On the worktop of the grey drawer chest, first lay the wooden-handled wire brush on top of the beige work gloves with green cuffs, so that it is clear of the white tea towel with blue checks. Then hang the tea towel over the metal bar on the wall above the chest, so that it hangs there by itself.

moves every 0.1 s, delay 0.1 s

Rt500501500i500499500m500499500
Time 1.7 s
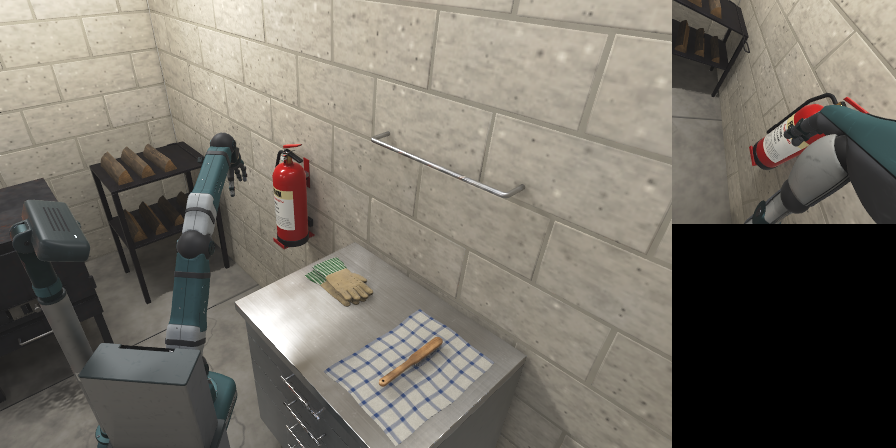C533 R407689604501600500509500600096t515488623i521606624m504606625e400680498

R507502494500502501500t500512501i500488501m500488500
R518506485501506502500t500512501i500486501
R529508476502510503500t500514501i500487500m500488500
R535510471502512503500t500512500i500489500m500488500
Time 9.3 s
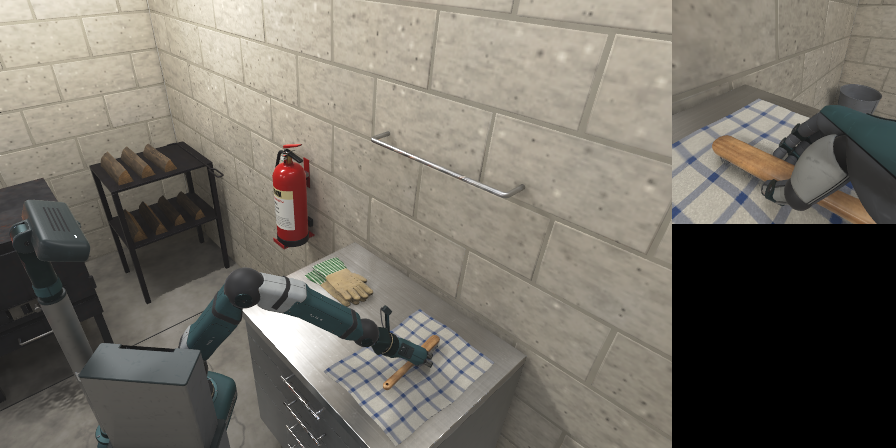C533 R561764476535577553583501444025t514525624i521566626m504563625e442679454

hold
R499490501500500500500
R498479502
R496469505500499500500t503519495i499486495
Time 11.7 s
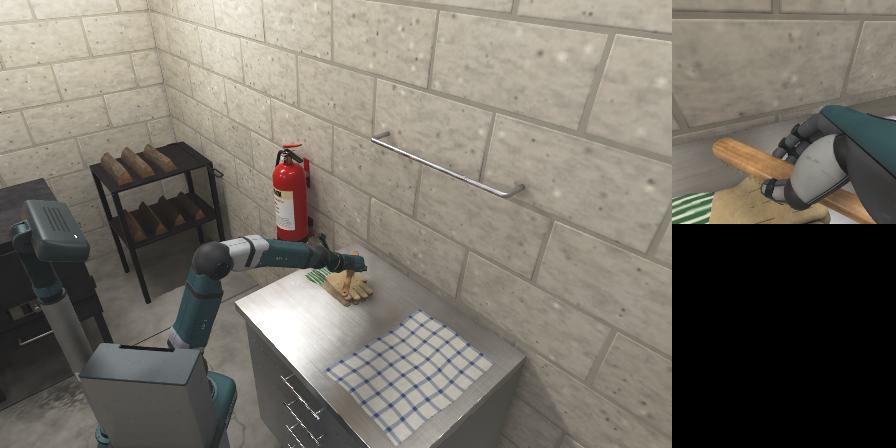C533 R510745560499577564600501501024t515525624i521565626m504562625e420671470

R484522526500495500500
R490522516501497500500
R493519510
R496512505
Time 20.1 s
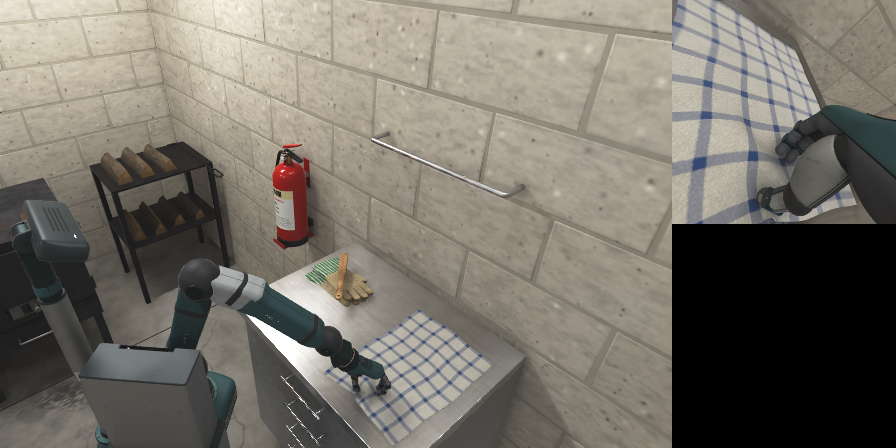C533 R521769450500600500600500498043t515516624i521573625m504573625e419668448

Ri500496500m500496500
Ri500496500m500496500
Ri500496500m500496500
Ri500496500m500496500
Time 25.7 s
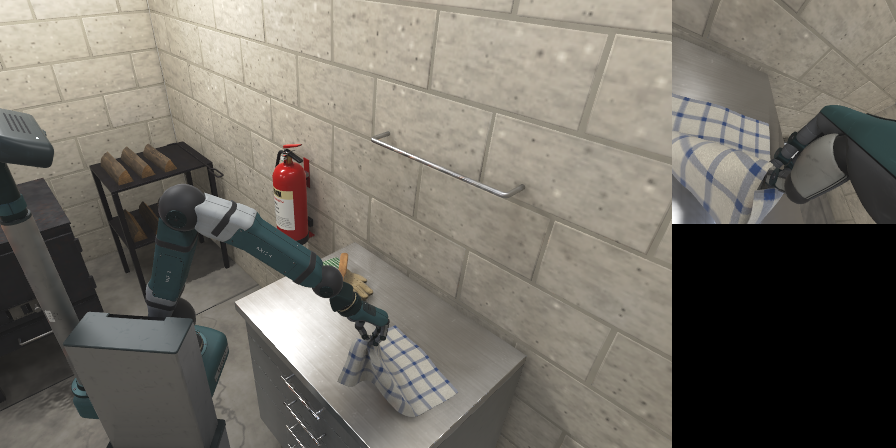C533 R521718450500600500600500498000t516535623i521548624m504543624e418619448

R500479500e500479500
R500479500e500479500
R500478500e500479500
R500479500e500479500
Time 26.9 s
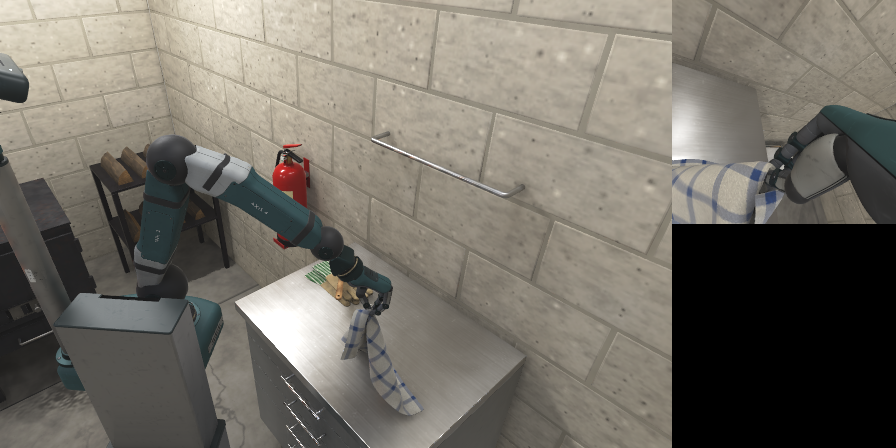C533 R521691450500600500600500498000t516535623i521548624m504543624e418592448

R500479501e500479500
R500479501e500479500
R499479500e500479500
R500478500e500479500
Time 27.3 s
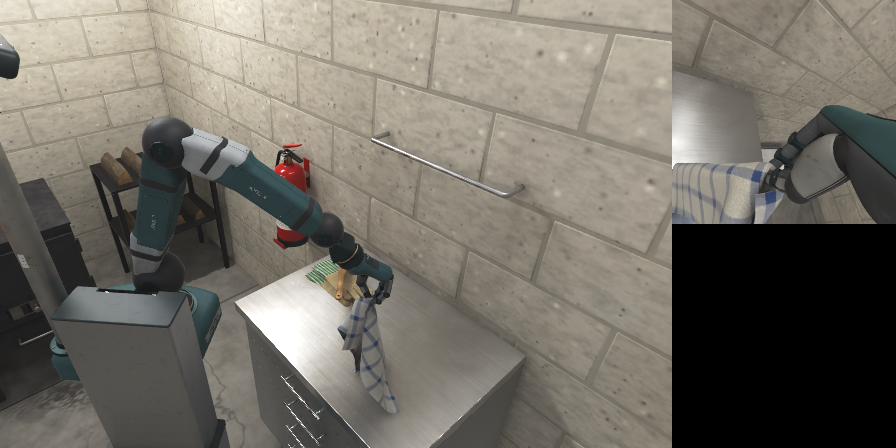C533 R521682450500600500600500498000t516535623i521548624m504543624e418583448

R500479500e500479500
R500481500e501480500
R500484500e502480500
R500486500e503482500
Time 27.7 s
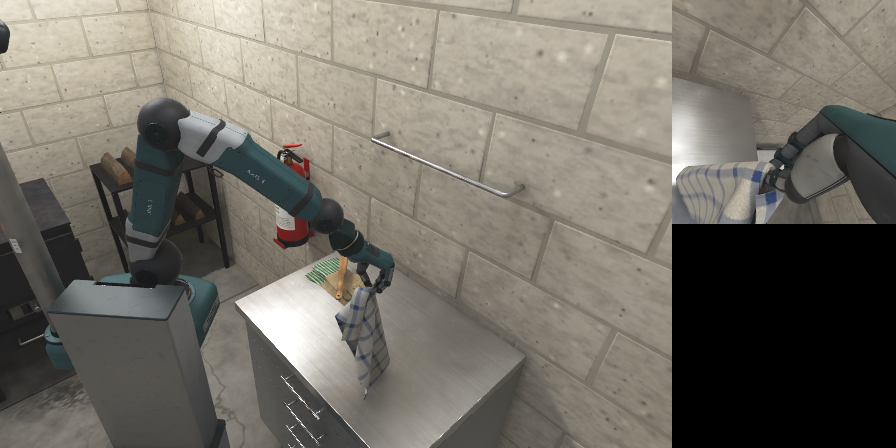C533 R521674450500600500600500498000t516535623i521548624m504543624e418574448

R500490500e502487500
R500494500e501493500
R499497500
hold
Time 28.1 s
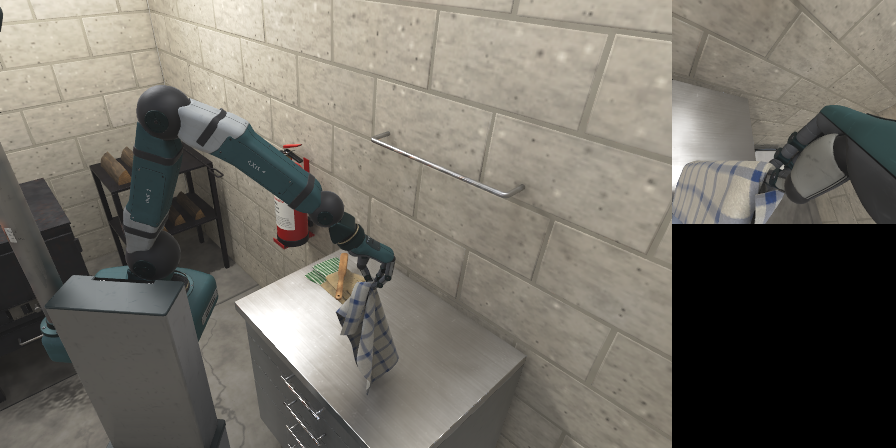C533 R521670450500600500600500498000t516535623i521548624m504543624e419568448

R500499500
hold
hold
hold
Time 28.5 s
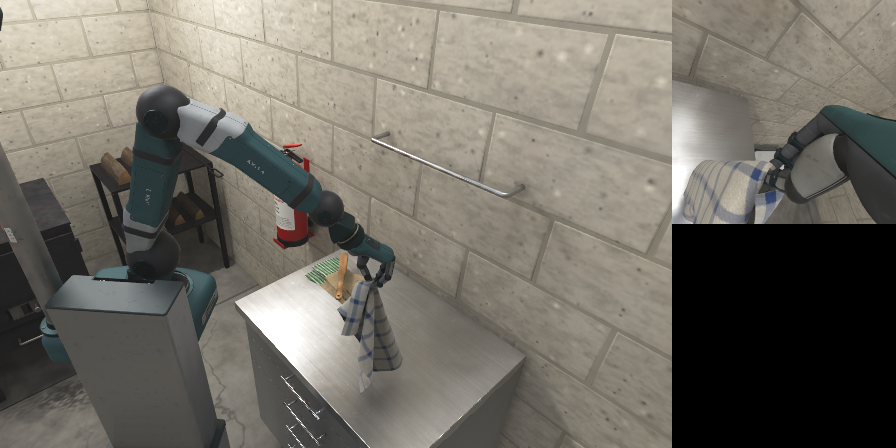C533 R521670450500600500600500498000t516535623i521548624m504543624e419568448

hold
R500497500
R500493500e500493500
R500490500e501489500
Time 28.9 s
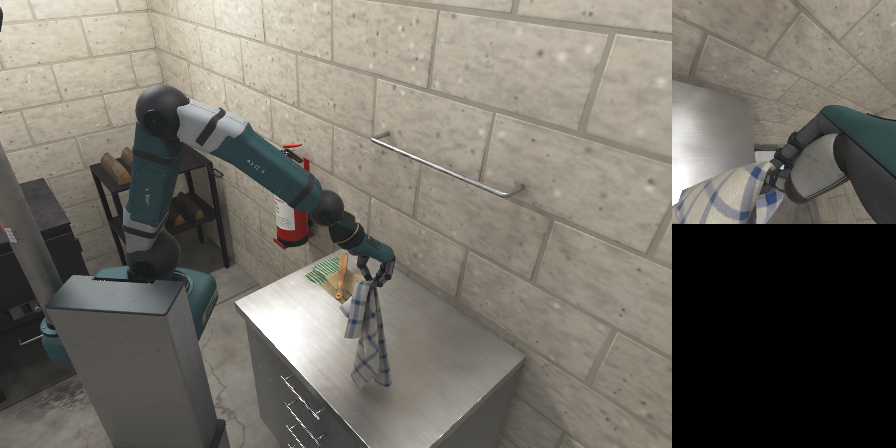C533 R521670450500600500600500498000t516535623i521548624m504543624e419568448

R500492500e501491500
hold
hold
hold
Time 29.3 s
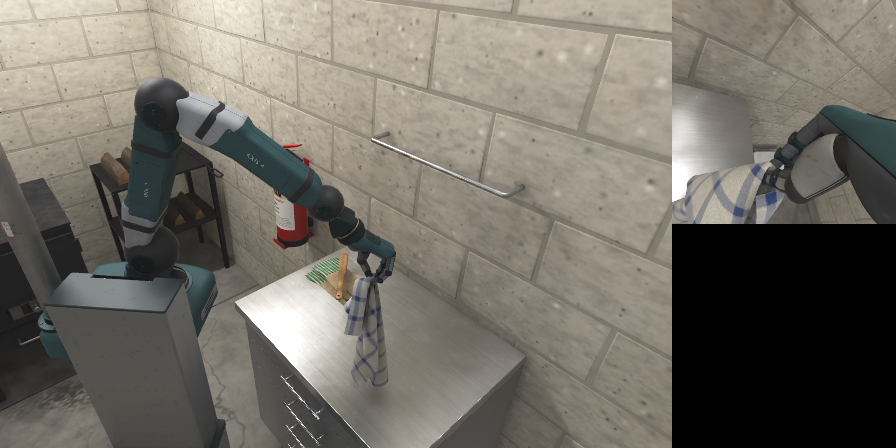C533 R521667450500600500600500498000t516535623i521548624m504543624e419565448

hold
hold
R500487509500498497500
R501475518500496493500
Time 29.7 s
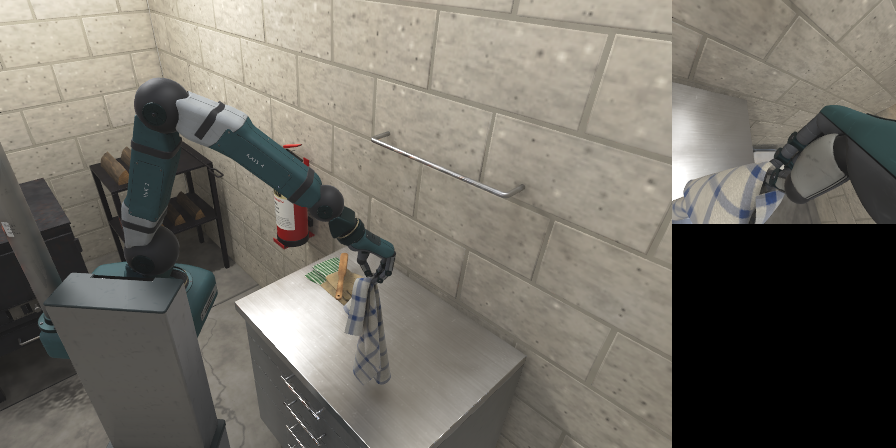C533 R521667450500600500600500498000t516535623i521548624m504543624e419565448

R501465524500495490500
R501461528501494489500
R503458530501493488500
R503457532501493488500
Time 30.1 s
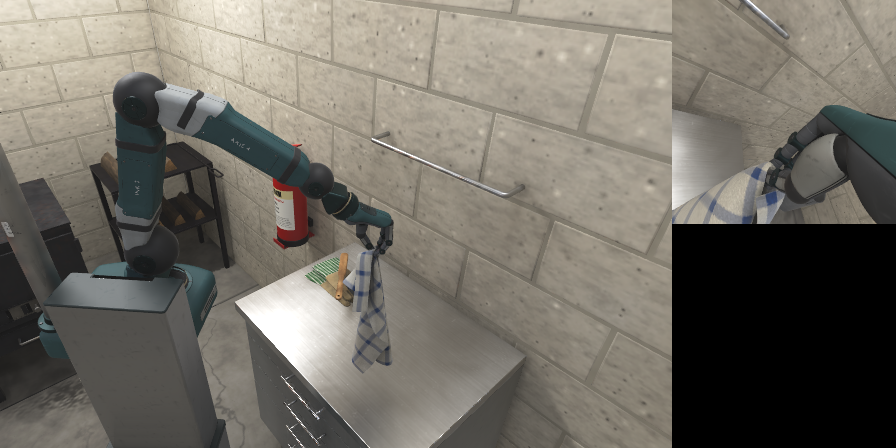C533 R522651460515599501599485507000t516535623i521548624m504543624e410562449

R503456533502493488500
R502456533502493487500
R502456532502493487500
R503456532503494488500
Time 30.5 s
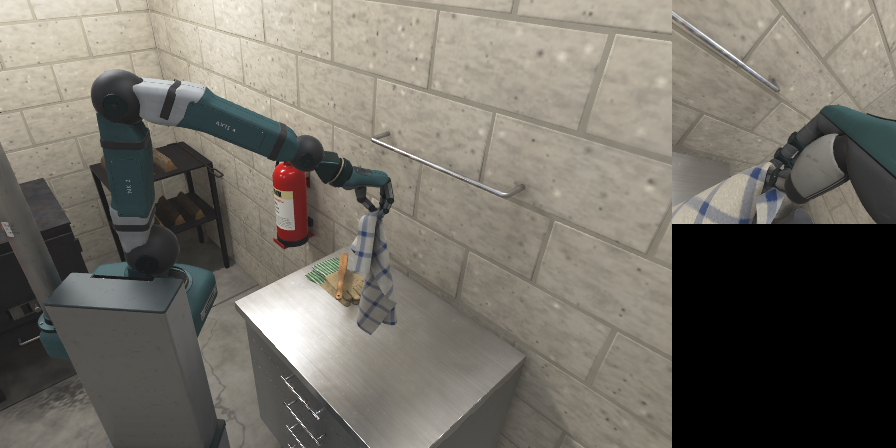C533 R524632474533594505593466516000t516536623i521548624m504543624e400561449

R503456533504494488500
R503457533503494488500
R503457532503493487500
R503457532504494487500
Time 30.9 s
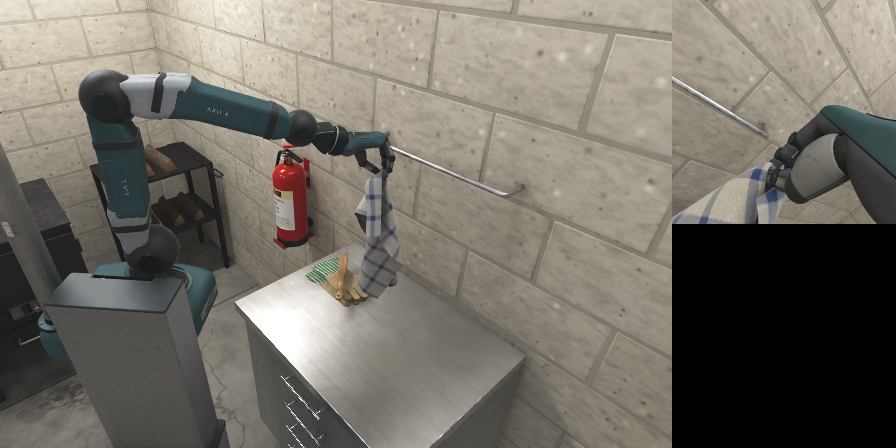C533 R526613487549587512584450523000t516536623i521548624m504543624e395561449

R503457532505494488500
R503457532505494488500
R503457532504494488500
R502457532505494488500
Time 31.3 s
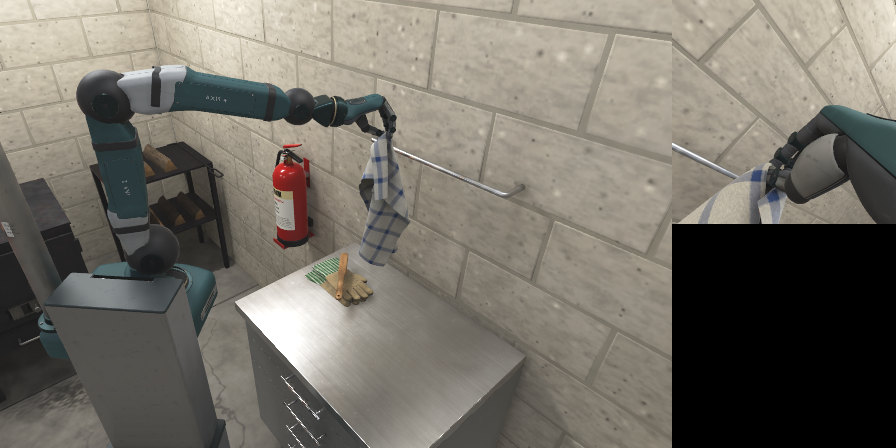C533 R528596499560577521573436525000t516536623i521548624m504543624e394561448

R502458532505494488500
R503458532505494488500
R504458532506495488500
R505458532506495488500
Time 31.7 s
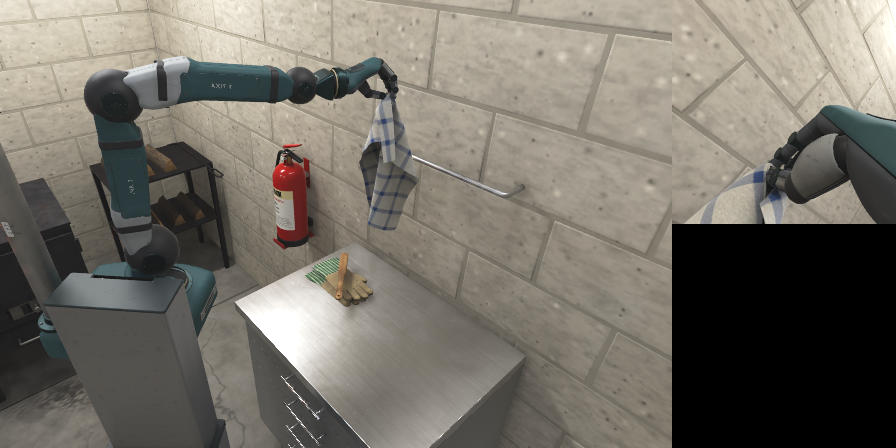C533 R530575514571562532557422526000t516536623i521548625m504543624e397561449

R507460533506495488500
R509462535506495488500
R514465537507495488500
R519469538507496489500
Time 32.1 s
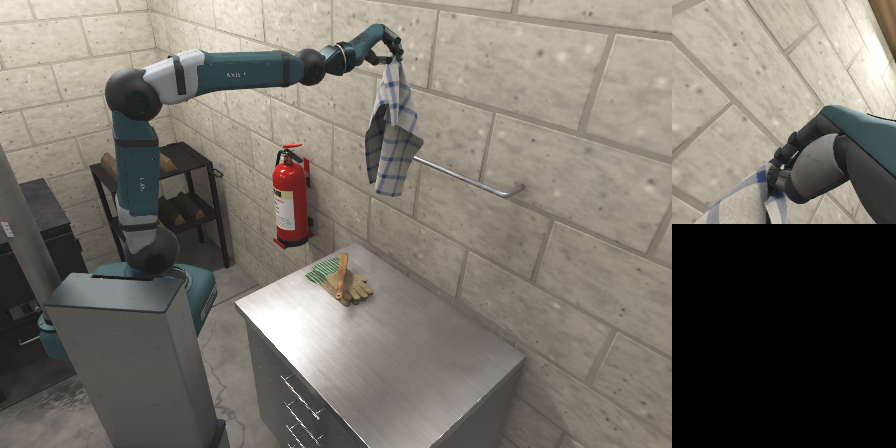C533 R534557528578546542541411522000t516536623i521549625m504543624e405562454

R524474540506496490500
R527478540506496490500
R531484540506497490500
R534489539506498491500
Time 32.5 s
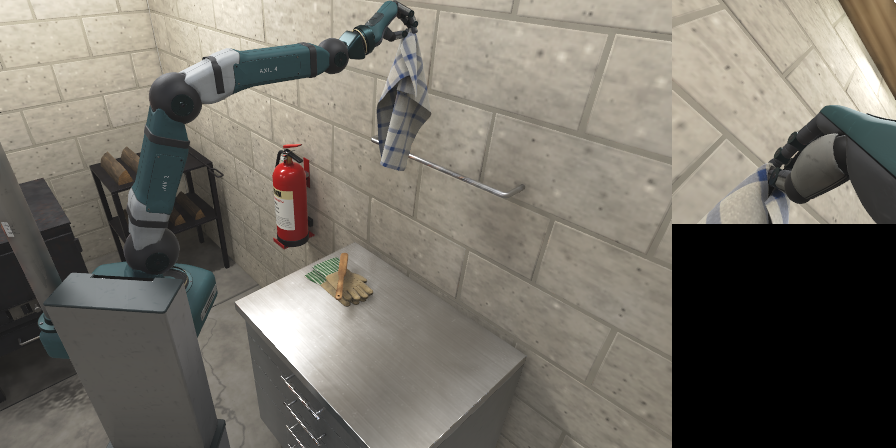C533 R545545545581531550527405516000t516536623i521549625m504543624e420566464

R536495537505498492500
R535499534504499494500
R531501529503499495500
R525502522503499496500
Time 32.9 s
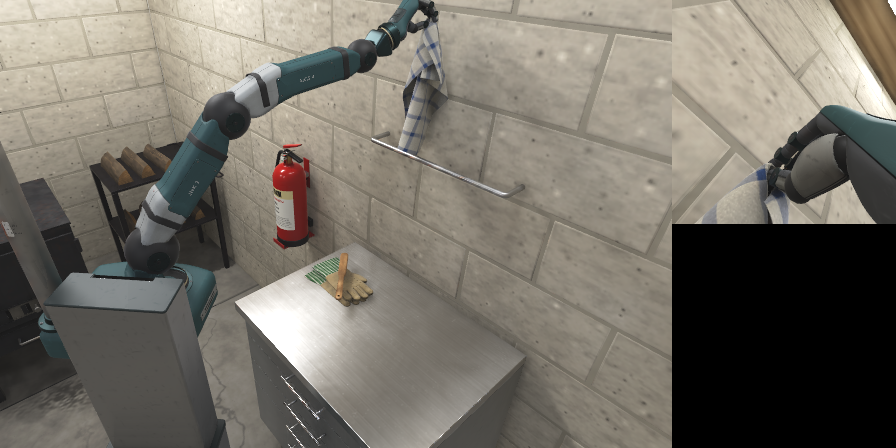C533 R558543559582521553518402512000t516536623i521549625m504543624e440580478

R515502512502500497500
hold
hold
hold
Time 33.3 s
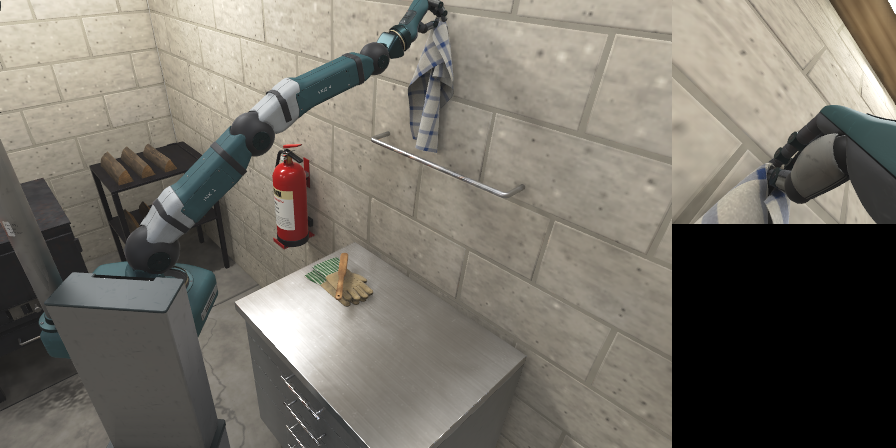C533 R565543565582517554514401510000t516536623i521549625m504543624e450593485

hold
hold
R501501500
hold
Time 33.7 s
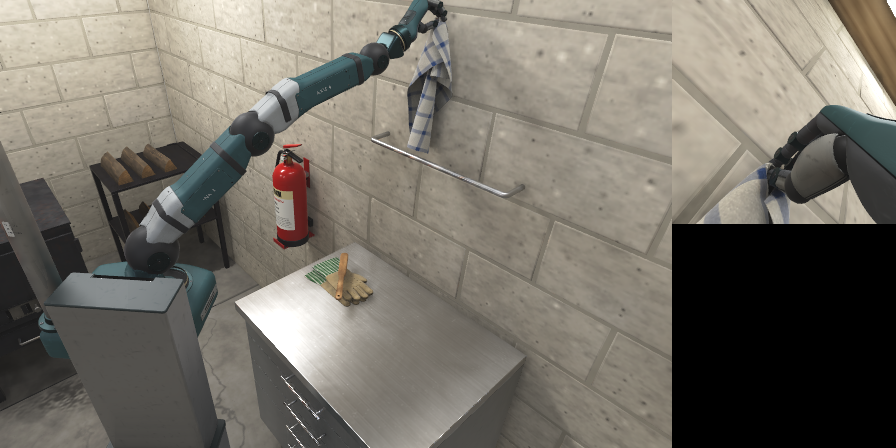C533 R565543565582517554514401509000t516536623i521549625m504543624e450593485

R500500500
hold
hold
hold
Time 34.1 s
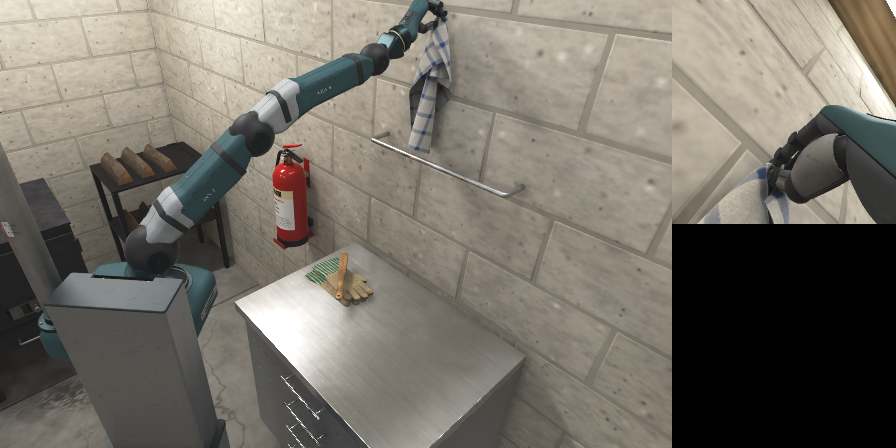C533 R565543565582517554514401509000t516536623i521549625m504543624e451593485

hold
hold
hold
hold
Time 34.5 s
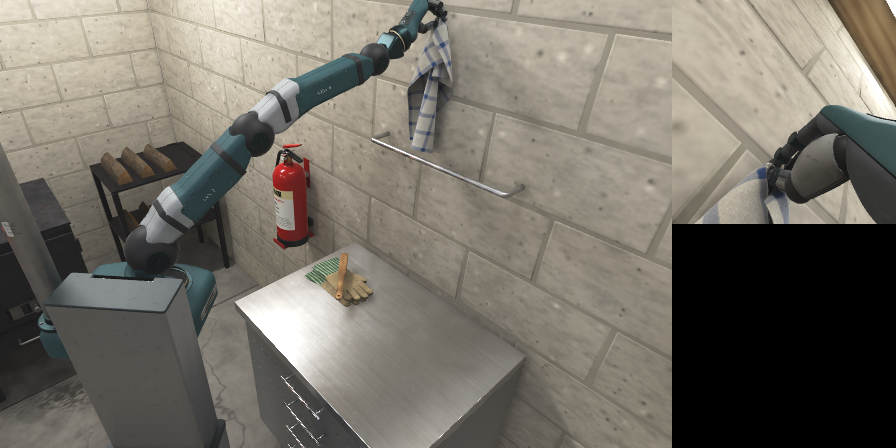C533 R565543565582517554514401509000t516536623i521549625m504543624e451593485

hold
hold
hold
hold
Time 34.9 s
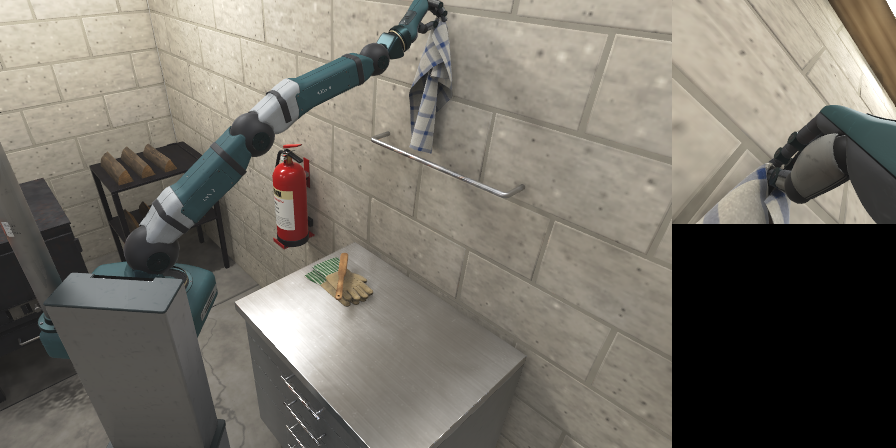C533 R565543565582517554514401509000t516536623i521549625m504543624e451593485

hold
hold
hold
hold
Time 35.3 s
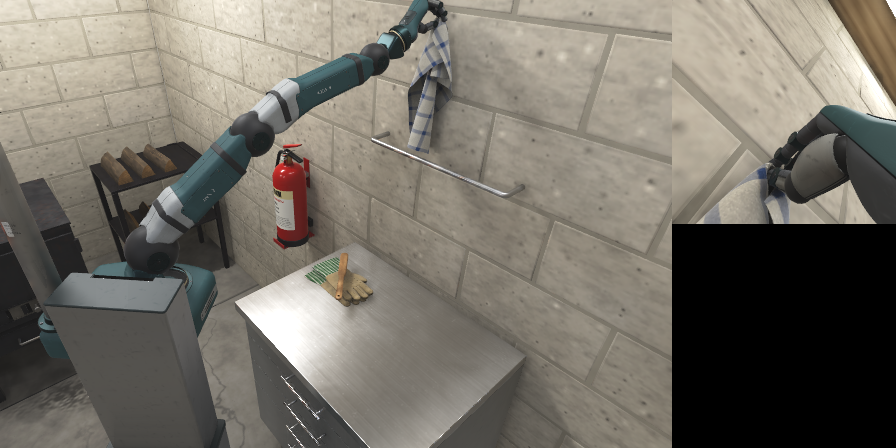C533 R565544565582517554514401509000t516536623i521549625m504543624e451593485

hold
hold
hold
hold
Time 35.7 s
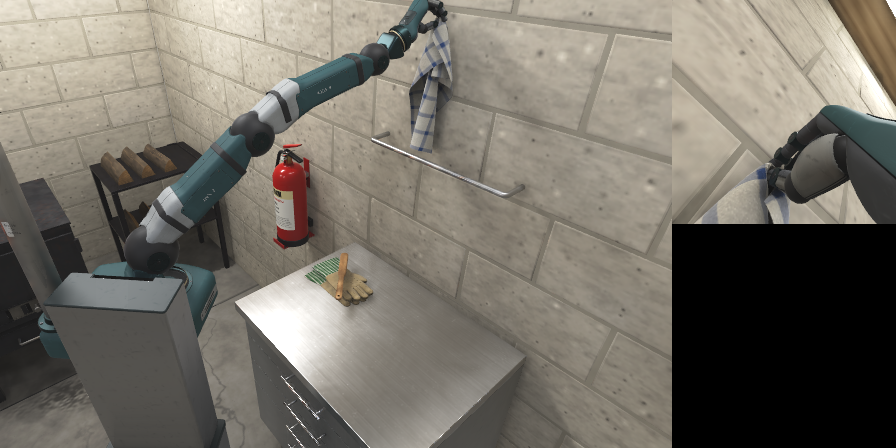C533 R565544565582517554514401509000t516536623i521549625m504543624e451593485

hold
hold
hold
hold
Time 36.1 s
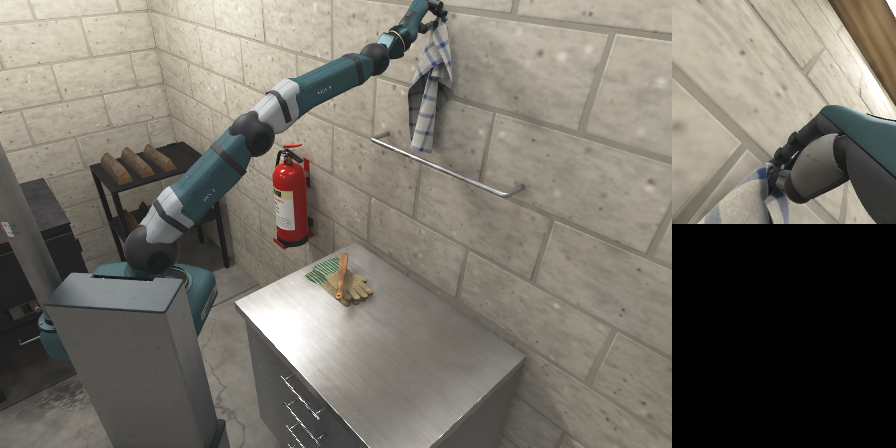C533 R565544565582517554514401509000t516536623i521549625m504543624e451593485

hold
hold
hold
hold
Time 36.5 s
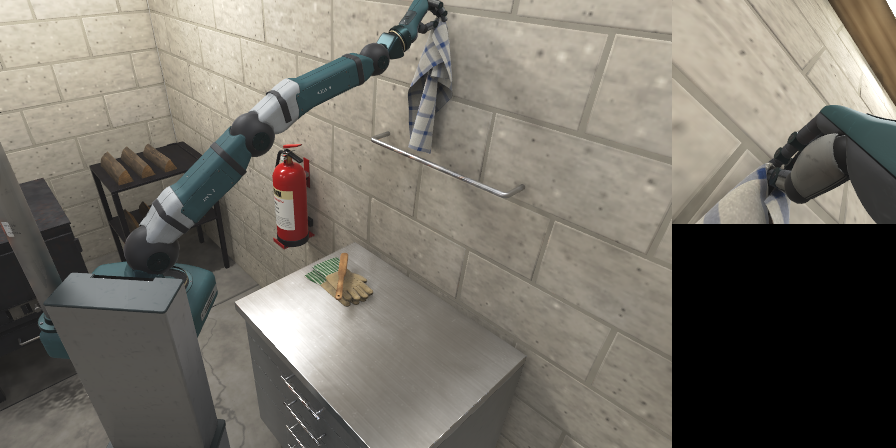C533 R565544565582517554514401509000t516536623i521549625m504543624e451593485

hold
hold
hold
hold
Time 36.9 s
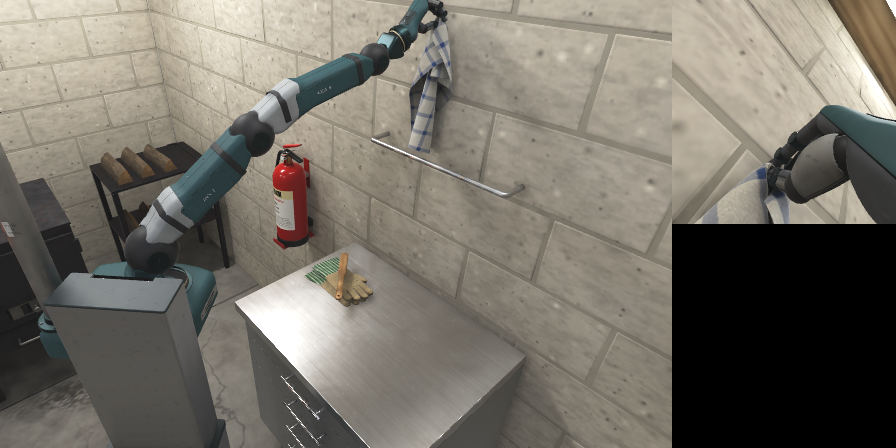C533 R565544565582517554514401509000t516536623i521549625m504543624e451593485

hold
hold
hold
hold
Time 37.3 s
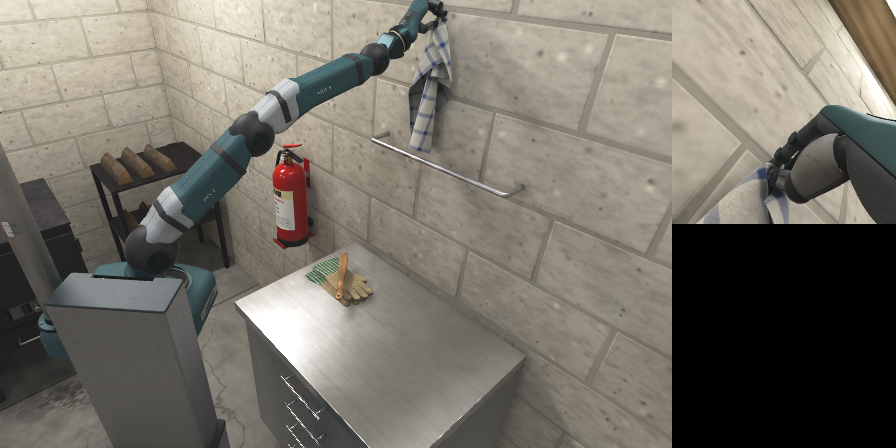C533 R565544565582517554514401509000t516536623i521549625m504543624e451593485

hold
hold
hold
R501510501499500502500
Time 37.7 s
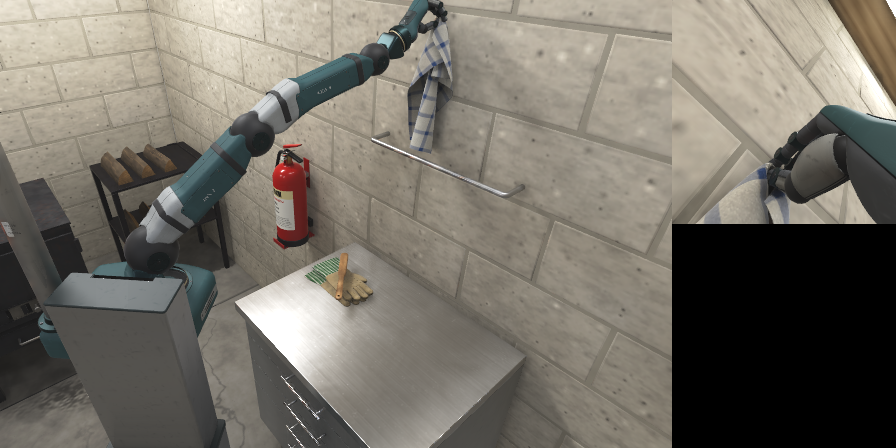C533 R565543565582517554514401509000t516536623i521549625m504543624e451593485

R502522502498500503500
R502531502498500504500
R502537502497500505500
R501543501496500507500
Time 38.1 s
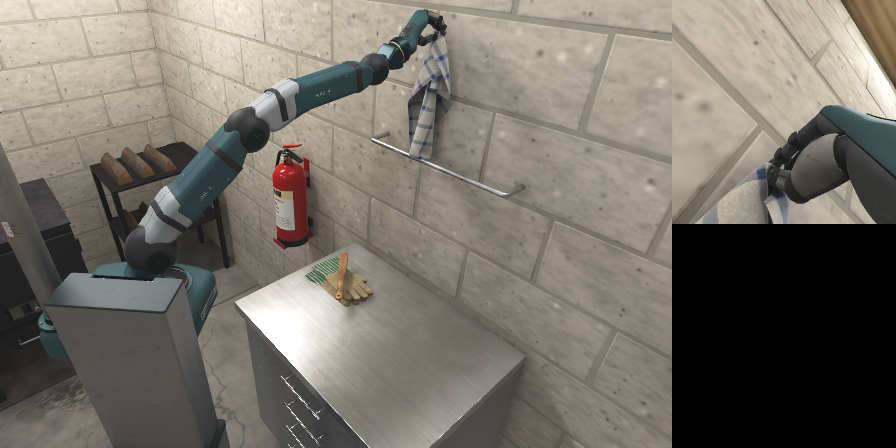C533 R566554566581522554518402512000t516536623i521549625m504543624e449590484

R500548500495500507500
R499551500495500507500
R499551500495500507500
R499549500495500507500
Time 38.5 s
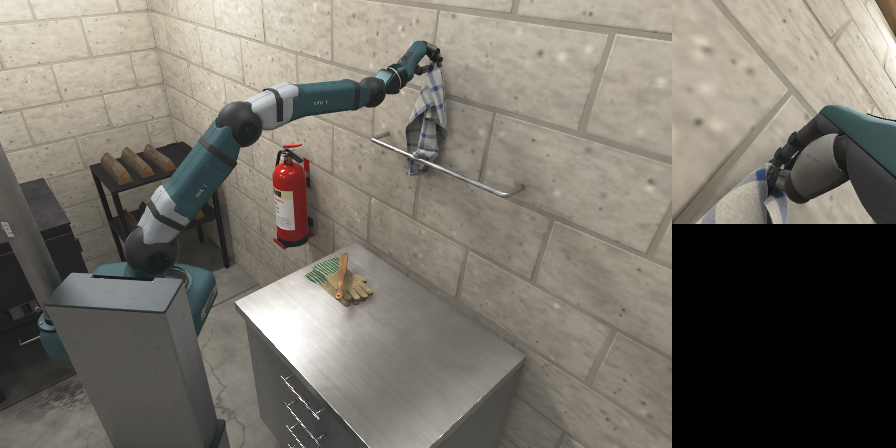C533 R566575566579533552528406518000t516536623i521549625m504543624e445586482

R499545499496500507500
R499538499496500506500
R500530499497500505500
R500518500498500503500
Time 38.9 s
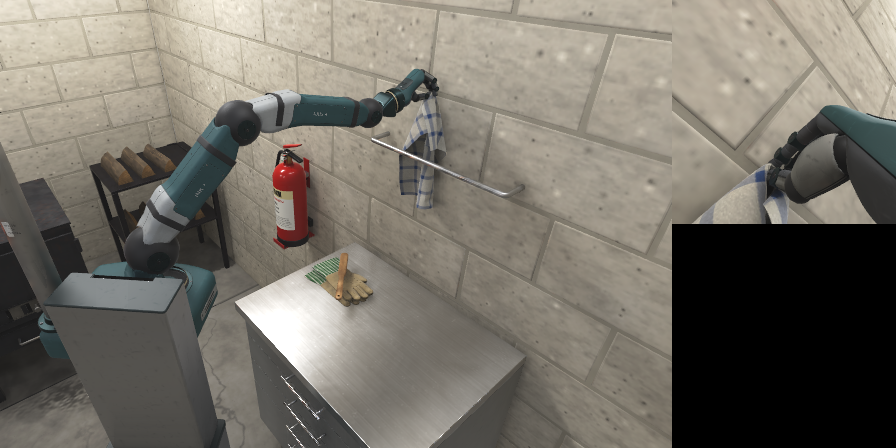C533 R565592565576542550535409523000t516536623i521549625m504543624e445585481

hold
hold
hold
hold
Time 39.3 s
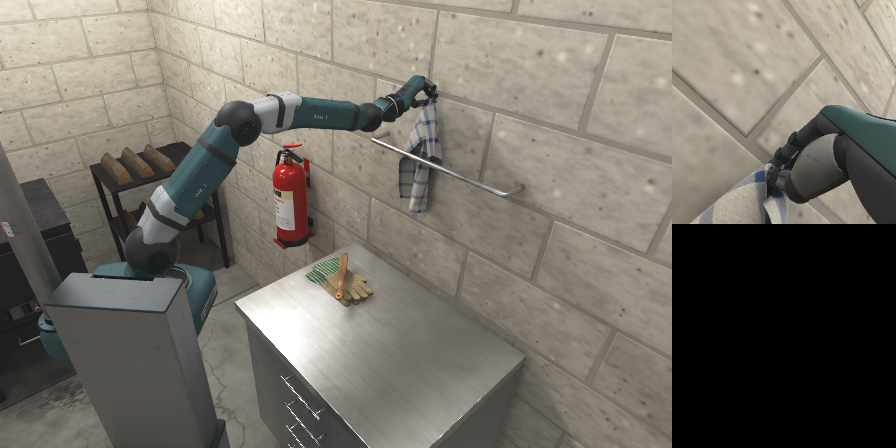C533 R565597565575545549537411525000t516536623i521549625m504543624e445585481

hold
R499499500
hold
hold
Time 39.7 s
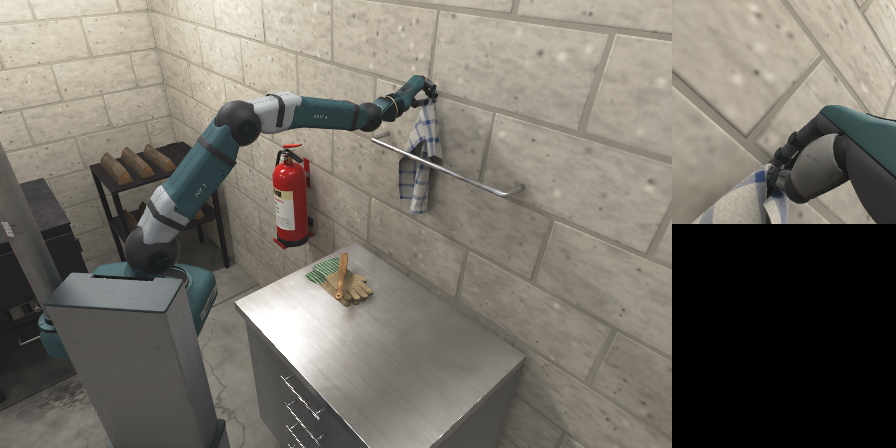C533 R565596565575545549537411525000t516536623i521549625m504543624e445585481

hold
hold
hold
hold
